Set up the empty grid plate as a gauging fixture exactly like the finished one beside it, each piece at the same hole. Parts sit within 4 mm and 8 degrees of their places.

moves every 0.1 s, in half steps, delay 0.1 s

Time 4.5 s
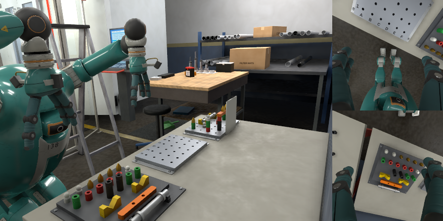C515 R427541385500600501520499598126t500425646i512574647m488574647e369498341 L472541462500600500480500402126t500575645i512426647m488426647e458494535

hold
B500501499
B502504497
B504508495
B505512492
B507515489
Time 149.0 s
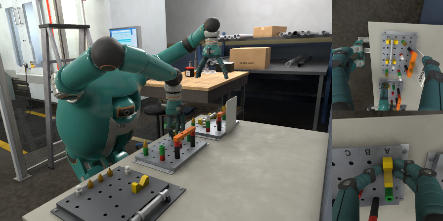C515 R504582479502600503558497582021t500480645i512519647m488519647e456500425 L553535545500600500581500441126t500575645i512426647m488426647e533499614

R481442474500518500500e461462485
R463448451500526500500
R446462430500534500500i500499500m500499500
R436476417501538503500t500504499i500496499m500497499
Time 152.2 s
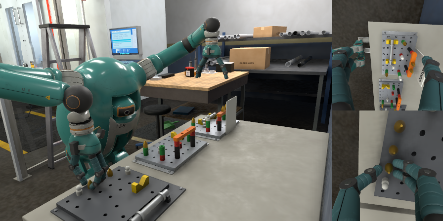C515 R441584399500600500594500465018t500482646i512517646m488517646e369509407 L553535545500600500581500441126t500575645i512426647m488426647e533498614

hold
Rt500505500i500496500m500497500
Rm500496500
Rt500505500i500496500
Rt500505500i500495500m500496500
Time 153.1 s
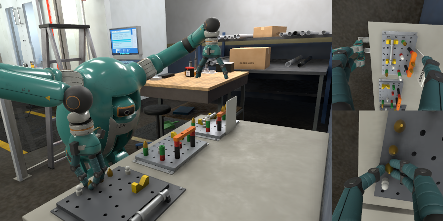C515 R441584399500600500594500465008t500487646i512511647m488513647e369509407 L553535545500600500581500441126t500575645i512426647m488426647e533498614

Rt500511496i500496498m500495498
Ri500495498m500494498
Rt500508497i500494498m500493498
hold
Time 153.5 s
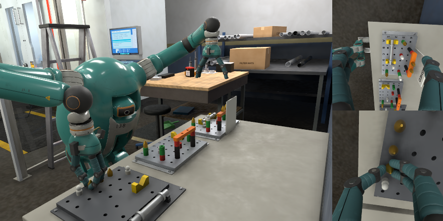C515 R441584399500600500594500465005t500490645i512511646m488513646e369509407 L553535545500600500581500441126t500575645i512426647m488426647e533498614

Rm500493497
Ri500495498
hold
R500498500
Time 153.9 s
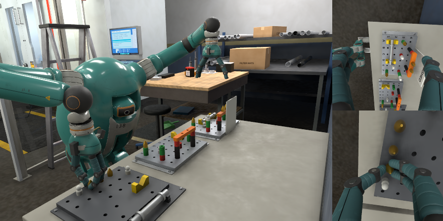C515 R441584399500600500594500465005t500489645i512510646m488513646e369509407 L553535545500600500581500441126t500575645i512426647m488426647e533498614

R500484500
R502466501
R512446507500504500500
R524434515499506502500
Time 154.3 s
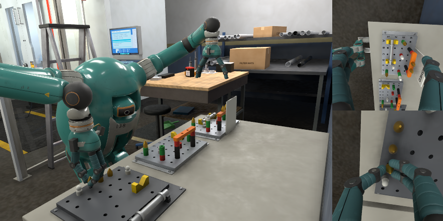C515 R441580399500600500594500465005t500489645i512510646m488513646e368508408 L553535545500600500581500441126t500575645i512426647m488426647e533498614

R542434529499506502500
R558440541500508500500e553472488
R569452548500508500500e564464489
R572458549500508500500
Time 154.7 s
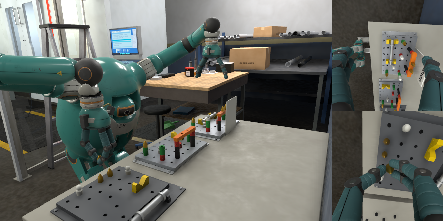C515 R449567405500600500592500460005t500489645i512510646m488513646e375505406 L553535545500600500581500441126t500575645i512426647m488426647e533498614

R574468550500508500500
R578472552501508498500
R579476554501508498500
R579480554500508500500e585464511
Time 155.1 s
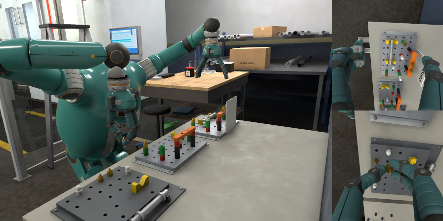C515 R466559416499600500589500455005t500489645i512510646m488513646e393497404 L553535545500600500581500441126t500575645i512426647m488426647e533498614

R577486554500508500500
R579488554499508497500
R579492554499508497500
R579494554501508498500
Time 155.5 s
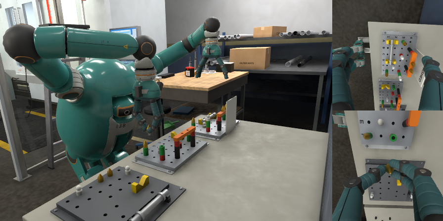C515 R483555428499600499586500449005t500489645i512510646m488513646e412491407 L553535545500600500581500441126t500575645i512426647m488426647e533498614

R579500554501508498500e585486535
R577506554500506500500
R567516547500506500500
R552524536501506498500
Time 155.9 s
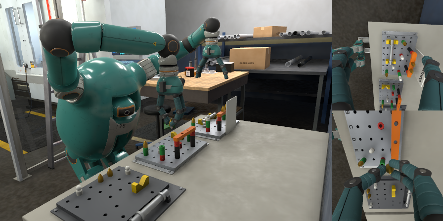C515 R501555439499600499583500444005t500489645i512510646m488513646e432488415 L553536545500600500581500441126t500575645i512426647m488426647e533499614

R529526519
R508520506
R500510500
hold
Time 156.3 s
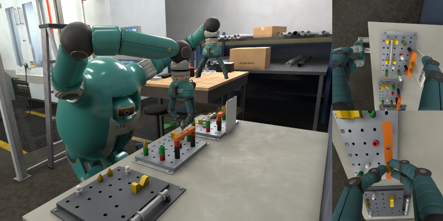C515 R508560444499600500581500442005t500489645i512510646m488513646e440490418 L553535545500600500581500441126t500575645i512426647m488426647e533499614

hold
R498506499499500497500
R496510498498500495500
R496512498
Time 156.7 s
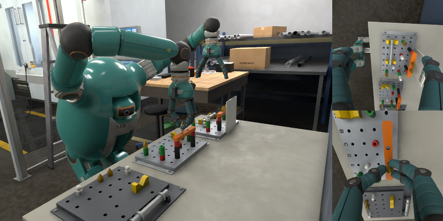C515 R508561444501600499582499442005t500489645i512510646m488513646e440491417 L553535545500600500581500441126t500575645i512426647m488426647e533499614

R498510499
R500510500
R500512500
R500512500
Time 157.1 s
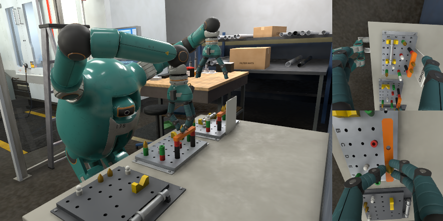C515 R508563444502600499581498442005t500489645i512510646m488513646e439491416 L553535545500600500581500441126t500575645i512426647m488426647e533499614

R500508500
hold
R500502500
Re500492504
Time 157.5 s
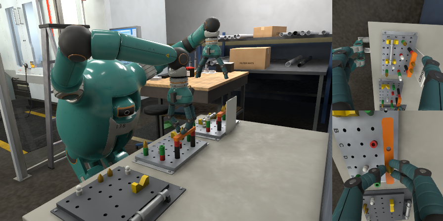C515 R508565444502600499581498442005t500489645i512510646m488513646e439492416 L553535545500600500581500441126t500575645i512426647m488426647e533499614

hold
hold
hold
hold
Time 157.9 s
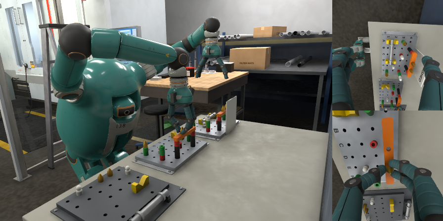C515 R508565444502600499581498442006t500489646i512511646m488513646e439491417 L553535545500600500581500441126t500575645i512426647m488426647e533498614

Rt500504499i500498500m500496499
Rt500501500i500499500m500499500
Rt500498500i500501500m500502500
Rt500497500i500503500m500503500
Rt500496500i500504500m500504500
Rt500493500i500507500m500506500
Ri500508500m500506500
Ri500508501m500503501
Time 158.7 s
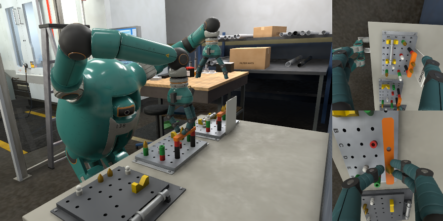C515 R508565444502600499581498442014t500484646i512514646m488517646e439491417 L553535545500600500581500441126t500575645i512426647m488426647e533498614

Rm500500501
Ri500501501m500499500
Ri500499500
Ri500498500
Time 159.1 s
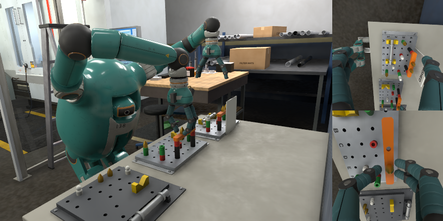C515 R508565444502600499581498442022t500480646i512520647m488519647e439491417 L553535545500600500581500441126t500575645i512426647m488426647e533498614

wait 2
R499484497
R495470491
R482466472
R468470449
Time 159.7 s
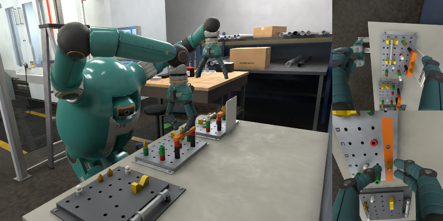C515 R507562443502600499581498442022t500480646i512519647m488519646e438490416 L553535545500600500581500441126t500575645i512426647m488426647e533498614

R454480425499500502500
R446494413e433508468
R444508410e430512469
R445516412501500503500e433516473
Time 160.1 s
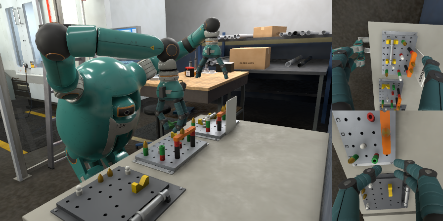C515 R498558428502600499581498442022t500480646i512519647m488519646e425491410 L553535545500600500581500441126t500575645i512426647m488426647e533498614

R445526412
R446534413
R450544419
R453554427499500502500
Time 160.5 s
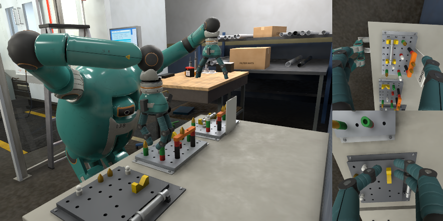C515 R485563409501600499582499442022t500480646i512519647m488519646e411496405 L553535545500600500581500441126t500575645i512426647m488426647e533498614

R466560448
R481558468e492514494
R491544485
R497526497500500500500
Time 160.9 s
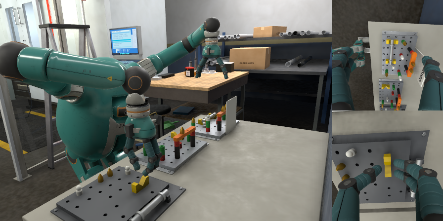C515 R478575397500600499582500442022t500480646i512519647m488519646e405501402 L553535545500600500581500441126t500575645i512426647m488426647e532498614

hold
hold
hold
hold
R500510500
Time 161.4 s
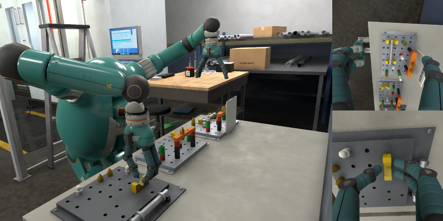C515 R477579397500600499582500442022t500480646i512519647m488519646e406502402 L553535545500600500581500441126t500575645i512426647m488426647e532498614

R500518500
R500518500
R500514500
R500512500
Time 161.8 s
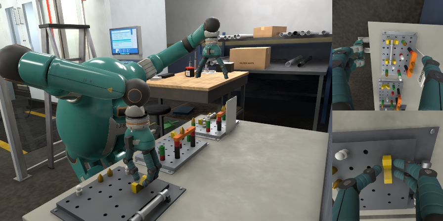C515 R477582397500600499581500442022t500480646i512519647m488519646e406503401 L553535545500600500581500441126t500575645i512426647m488426647e533498614

R500512500
hold
hold
R500500500t500505500i500496500m500496500
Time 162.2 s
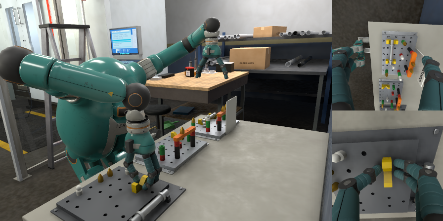C515 R477584397500600499581500442022t500480646i512519647m488519646e406504401 L553535545500600500581500441126t500575645i512426647m488426647e533498614

Ri500495500m500495500
Rt500505500i500495500
Rt500506500i500495500m500495500
Rt500500499i500499500m500495500
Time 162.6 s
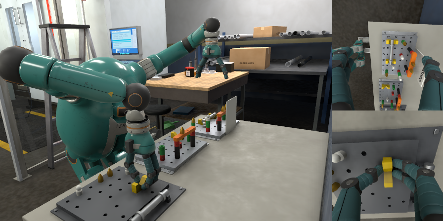C515 R477584397500600499581500442014t500484646i512515647m488515647e406504401 L553535545500600500581500441126t500575645i512426647m488426647e532498614

Rt500503498i500497499m500498499
Rt500507497i500495498m500496498
Rt500511496i500493497m500495497
hold
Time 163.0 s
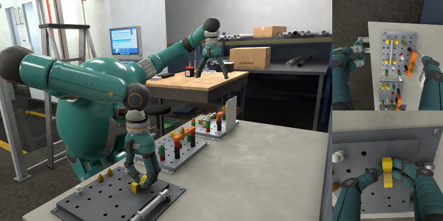C515 R477584397500600499581500442012t500485645i512514647m488514647e406504401 L553535545500600500581500441126t500575645i512426647m488426647e532498614

Rm500494498
Ri500493497
hold
hold
R500484500
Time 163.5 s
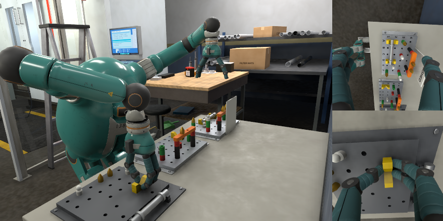C515 R477584397500600499581500442012t500486645i512514647m488515646e406504401 L553535545500600500581500441126t500575645i512426647m488426647e532498614

R500466500
R501458507500490500500
R502460514500478500500
R507462529500470500500
